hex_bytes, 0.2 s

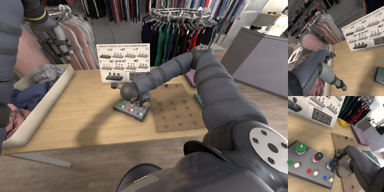R -19 459 358, -1 100 0, 49 1 87, 17, tips 17 31 124, 24 63 125, 6 63 124, -10 43 56, -22 42 51. L -305 169 391, 0 100 0, 47 0 -88, 96, tips 15 12 123, 21 -106 124, 4 -106 125, -13 -107 122, -28 -104 102. Base. Camera 547, 0 74 67, 100 0 0

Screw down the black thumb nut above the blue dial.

7FF80D802801813A7AF8C800800800800800800800800800800800800800800800800800800800800800000800800800800800800800800800800800800800800800800800800
